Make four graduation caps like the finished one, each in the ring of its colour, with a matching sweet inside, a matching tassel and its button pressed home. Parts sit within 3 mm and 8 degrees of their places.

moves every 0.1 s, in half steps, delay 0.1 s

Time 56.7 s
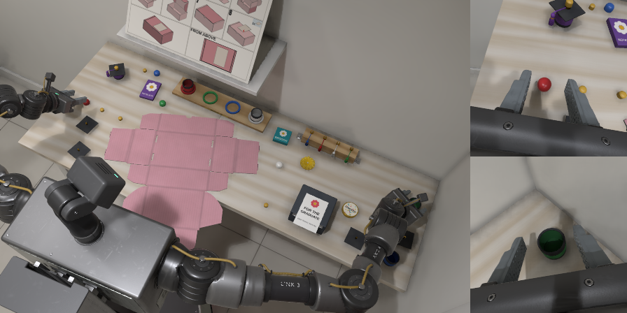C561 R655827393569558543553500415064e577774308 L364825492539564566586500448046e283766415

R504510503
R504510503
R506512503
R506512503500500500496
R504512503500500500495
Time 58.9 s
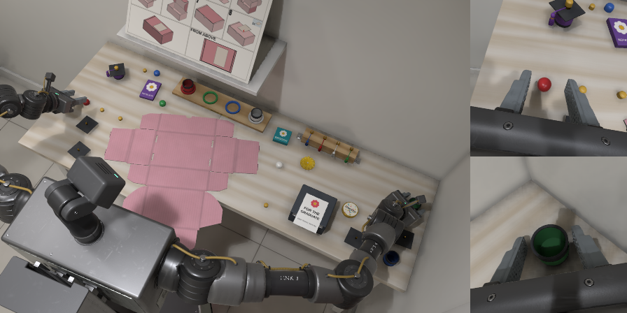C561 R658837395570557543553500415060e577779314 L364825492539564566586500448046e283766415

hold
R500500500500500500494
hold
R500498500500500500494
hold
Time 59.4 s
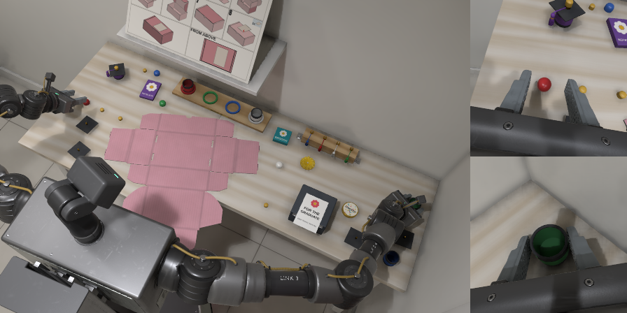C561 R658837395570557543553500415042e577779314 L364825492539564566586500448046e283766415

R500498500500500500494
R500500500
hold
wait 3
R500490500
R500476500500500500504
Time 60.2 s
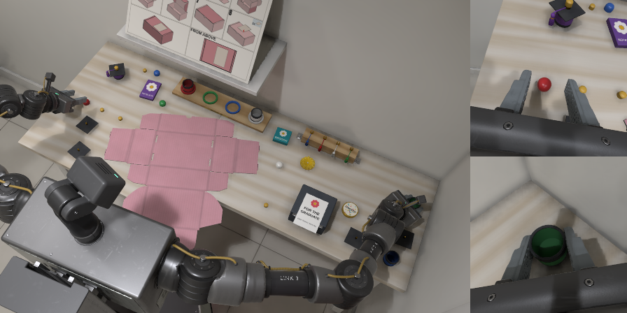C561 R658837395570557543553500415041e577779314 L364825492539564566586500448046e283766415

R498454502
R491438504
R471432513500496500500
R447438522500492502500
R427454529500490502500
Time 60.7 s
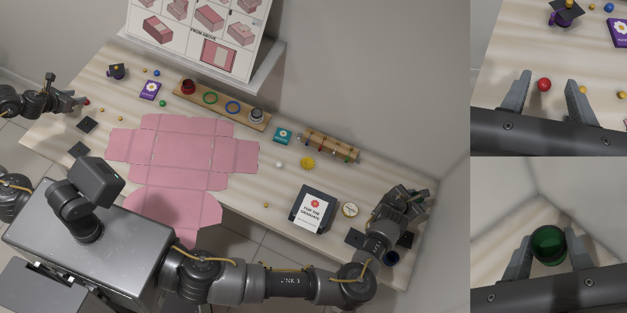C561 R654824397569557544554499416041e577773310 L364825492539564566586500448046e283766415

R416470533500486500500
R410482536502484500500
R408486535502484500500
R409488538500484502500
R409488538500484502500
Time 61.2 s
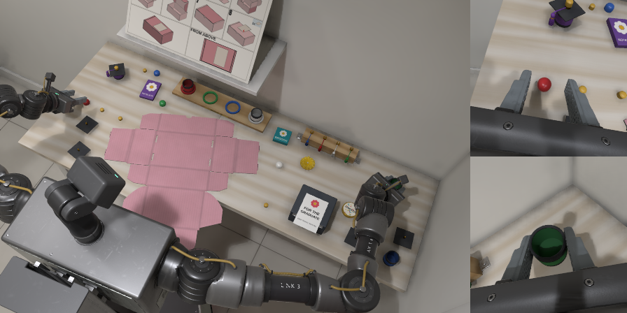C561 R635817404564557552563500422041e577772306 L364825492539564566586500448046e283766415

R409490540500482500500
R407492539500482500500e500496512
R409492541500484500500e502496521
R410492544500484502500
R410498546500484502500
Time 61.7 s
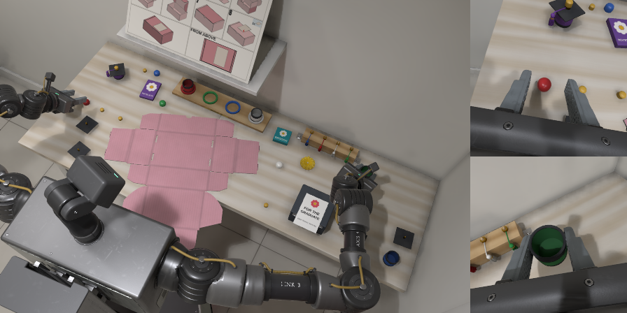C561 R612814414556557560573500432041e578771309 L364825492539564566586500448046e283766415

R409500548500484500500
R410502546500484500500
R410500546500484500500
R414500547500484500500
R413502548500482500500
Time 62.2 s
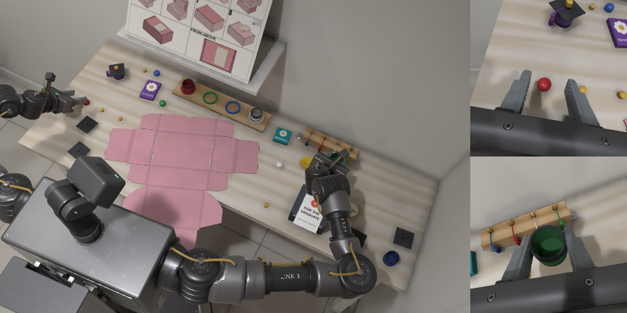C561 R586814427546557568583500444041e577774321 L364825492539564566586500448046e283766415

R413502548500482500500
R410502546500484500500
R408500543500484500500
R409500541500484502500
R410498542500484502500e482502564
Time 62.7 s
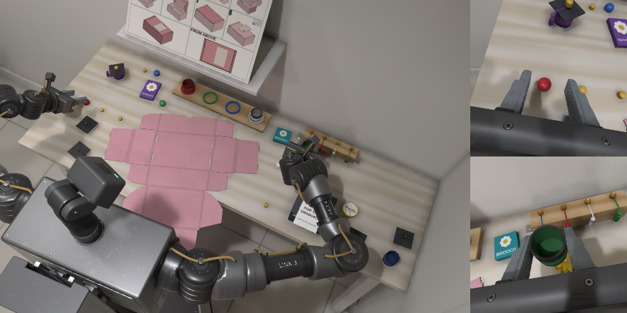C561 R566815438536557574590500456041e575777333 L364825492539564566586500448046e283766415

R412500544500486500500e479500567
R412502546500486500500
R414504547500486500500
R414504545500486500500
R416502543500486500500
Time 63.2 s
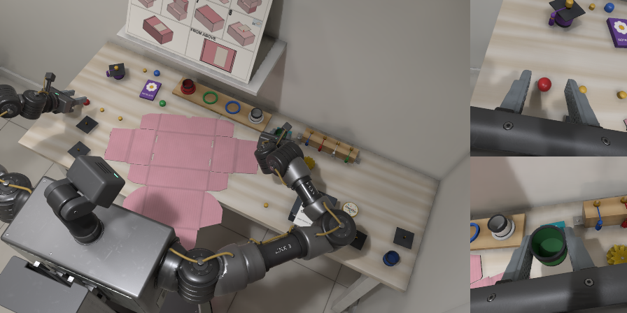C561 R541815451525558578595500469041e568779354 L364825492539564566586500448046e283766415

R414500543500486500500
R414500545500488500500
R412504546500488500500
R413508548500488500500
R416510553500488500500
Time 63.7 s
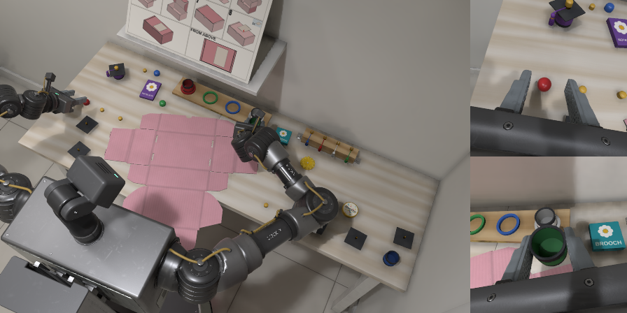C561 R519816463516558580598500480041e557781370 L364825492539564566586500448046e283766415

R420512556500488500500
R420512558502488500500
R420512558502490500500
R422514558502490500500
R426514557500490500500e444498546
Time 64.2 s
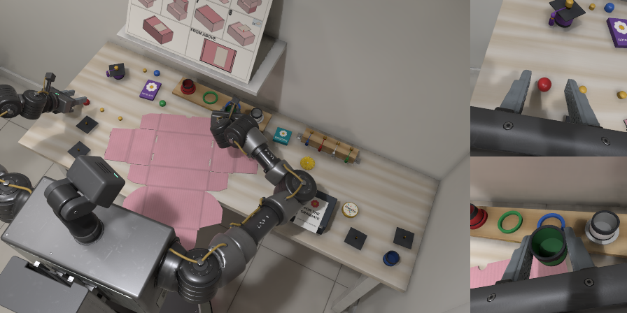C561 R498819478508558581599500490041e543784384 L364825492539564566586500448046e283766415

R433516550500492500500
R443512544502492500500
R459510533
R476506520
R488502508500498500500
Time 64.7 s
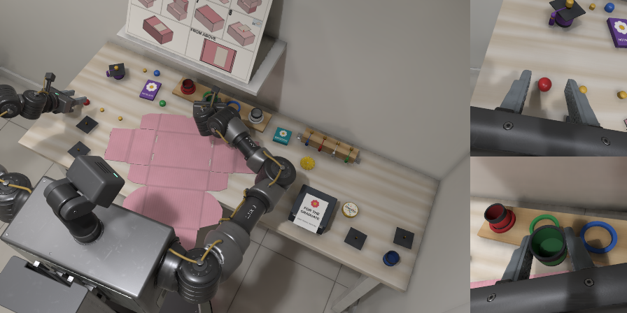C561 R484823489503557582600500496041e532784392 L364825492539564566586500448046e283766415

hold
hold
hold
hold
R501500504
R500502508
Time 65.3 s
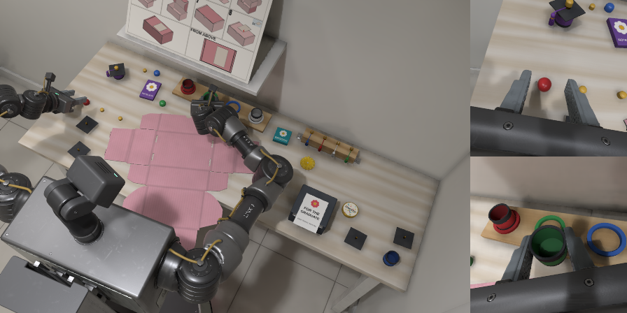C561 R483823490503557582600500497041e532784392 L364825492539564566586500448046e283766415

R501504515
R500506520
R501510529
R502512533
R502516533
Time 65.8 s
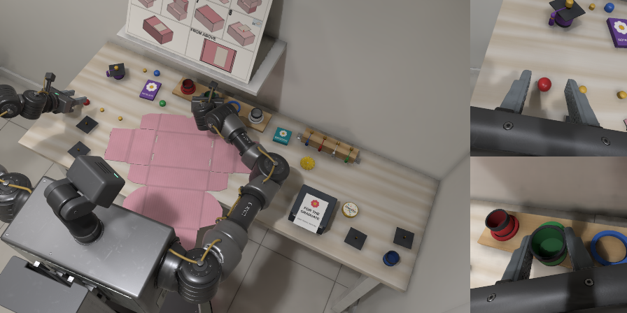C561 R483825496503558582600500496041e529784394 L364825492539564566586500448046e283766415

R500514531
R501516529
R501516525
R503514515
R501508506
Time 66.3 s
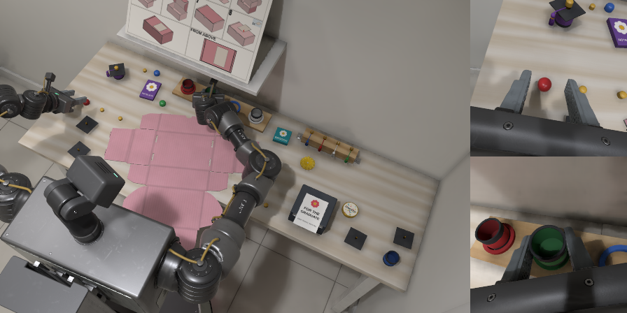C561 R483829503503557582600500496041e524784396 L364825492539564566586500448046e283766415

R500504502
hold
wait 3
R500500500
R498502502
hold
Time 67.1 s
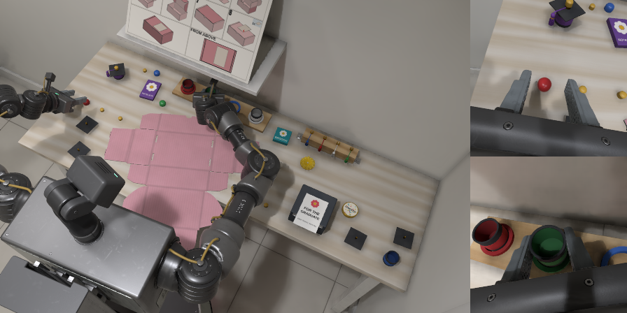C561 R483830503503557582600500496041e523785397 L364825492539564566586500448046e283766415

R498504502
R500504500
R500506500
R500506500
R500508500
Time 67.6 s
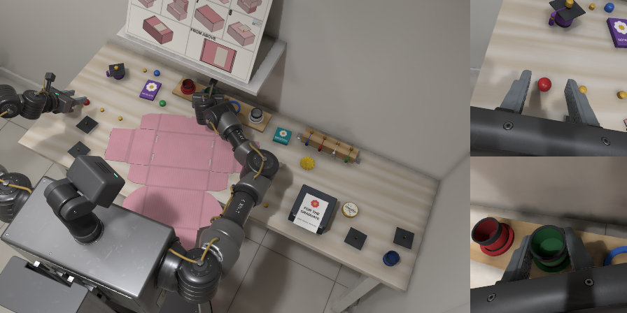C561 R483831504503557582600500496041e523785397 L364825492539564566586500448046e283766415

R500506500
R500506500
R500506498
R500506498
R500506498
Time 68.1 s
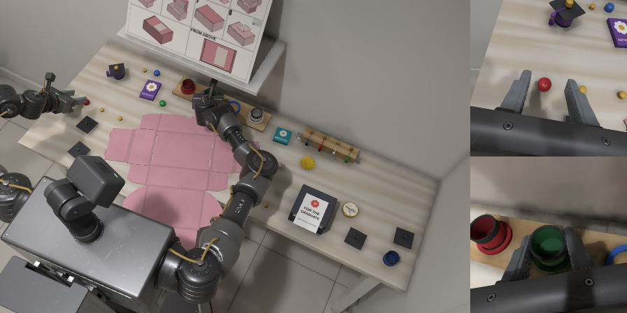C561 R483833504503557582600500496041e522786397 L364825492539564566586500448046e283766415

R500506498
R500506498
R500500500
hold
hold
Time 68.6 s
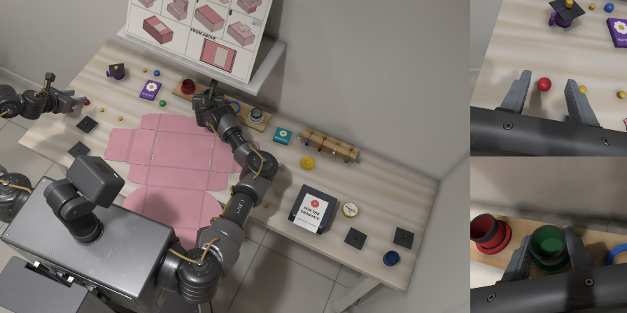C561 R483833504503557582600500496041e522786397 L364825492539564566586500448046e283766415

hold
hold
hold
R500500498500500500515
hold
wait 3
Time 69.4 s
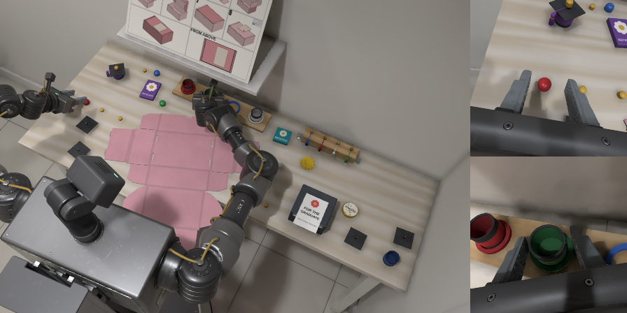C561 R483833503503557582600500496056e523786397 L364825492539564566586500448046e283766415

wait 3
R501490496
R500480490
R498464477
R501454464
R516452448500504500500
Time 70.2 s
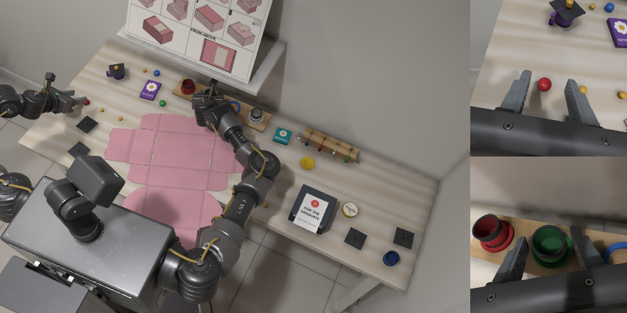C561 R483829501503557582600500496056e525785396 L364825492539564566586500448046e283766415

R537462436500506500500
R556474431500508500500
R568484434500510502500
R574486435498510500500
R574486433498510500500
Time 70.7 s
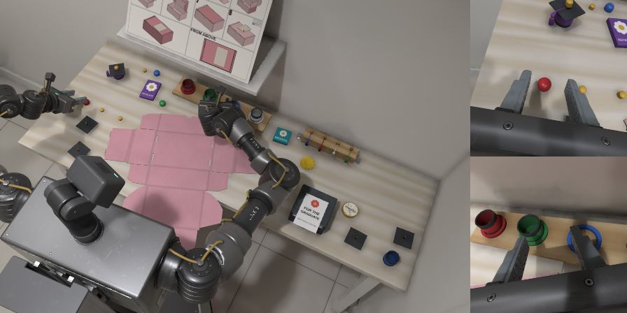C561 R494820484508557582600501490056e541784385 L364825492540564566586500448046e283766415

R576490435498512500500
R577496439500512500500
R578498442500512500500
R579496440498512500500
R577492439498514500500
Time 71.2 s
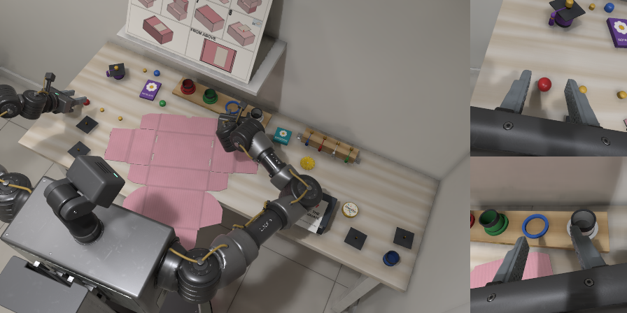C561 R513818468516557581598500481056e555783372 L364825492540564566586500448046e283766415

R577490439500514500504
R577488439500514500500
R579488440500514500500
R578488442500514500500
R578490442498514500505
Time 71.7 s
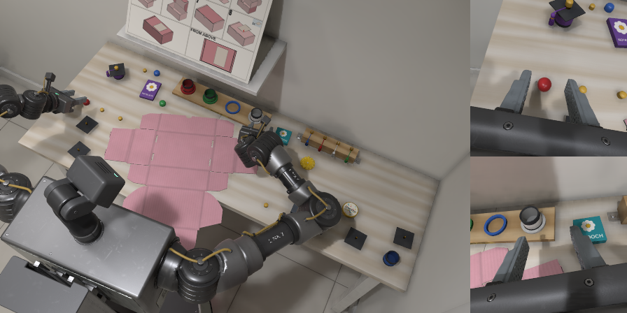C561 R531815454524557578596500470056e564781361 L364825492540564566586500448046e283766415

R578490444498514500505
R580490442500514500500
R582490444500516500500e530478430
R582488446500516500500e527476432
R580486446500516500500
